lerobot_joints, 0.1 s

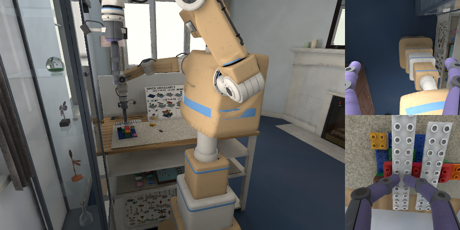R joints 83 55 -107 56 -67 9 -2, 397 -546 111, 1 0 -100, -9 100 0, 4, tips 0 -12 146, 0 9 145. L joints 153 -4 -143 65 -85 76 -140, 396 184 545, 4 0 -100, 0 -100 0, 126, tips 0 75 146, 0 -74 147. Torso joints 585. Base. Camera 372 804 641, -22 -91 -35, -97 24 -1
{"right_j1.pos": 82.8, "right_j2.pos": 55.3, "right_j3.pos": -107.2, "right_j4.pos": 55.8, "right_j5.pos": -67.5, "right_j6.pos": 9.3, "right_j7.pos": -1.8, "right_grip.pos": 3, "right_thumb_x.pos": 0.0, "right_thumb_y.pos": -11.9, "right_thumb_z.pos": 146.4, "right_index_x.pos": 0.0, "right_index_y.pos": 8.7, "right_index_z.pos": 145.2, "left_j1.pos": 153.3, "left_j2.pos": -4.4, "left_j3.pos": -142.6, "left_j4.pos": 64.6, "left_j5.pos": -85.1, "left_j6.pos": 75.6, "left_j7.pos": -139.8, "left_grip.pos": 100, "left_thumb_x.pos": 0.0, "left_thumb_y.pos": 74.5, "left_thumb_z.pos": 146.0, "left_index_x.pos": 0.0, "left_index_y.pos": -74.1, "left_index_z.pos": 146.5, "t1.pos": 585.3, "forward.pos": 0.0, "left.pos": 0.0, "turn_left.pos": 0.0}

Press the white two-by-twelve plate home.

{"right_j1.pos": 83.7, "right_j2.pos": 55.9, "right_j3.pos": -107.0, "right_j4.pos": 57.2, "right_j5.pos": -68.5, "right_j6.pos": 8.5, "right_j7.pos": -1.4, "right_grip.pos": 1, "right_thumb_x.pos": 0.0, "right_thumb_y.pos": -7.9, "right_thumb_z.pos": 145.4, "right_index_x.pos": 0.0, "right_index_y.pos": 7.7, "right_index_z.pos": 145.2, "left_j1.pos": 153.4, "left_j2.pos": -4.5, "left_j3.pos": -142.9, "left_j4.pos": 64.5, "left_j5.pos": -85.0, "left_j6.pos": 75.8, "left_j7.pos": -139.9, "left_grip.pos": 100, "left_thumb_x.pos": 0.0, "left_thumb_y.pos": 74.5, "left_thumb_z.pos": 146.0, "left_index_x.pos": 0.0, "left_index_y.pos": -74.1, "left_index_z.pos": 146.5, "t1.pos": 584.9, "forward.pos": 0.0, "left.pos": 0.0, "turn_left.pos": 0.0}
